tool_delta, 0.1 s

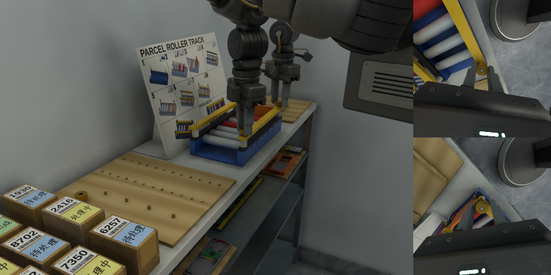R 227 323 1078, 0 100 0, 50 0 -86, 36. L 94 323 843, 0 100 0, 41 0 -91, 24. Camera 1247, 0 38 92, 100 0 0

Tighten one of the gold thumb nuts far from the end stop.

R500500500501501440500 L500499498500500560489
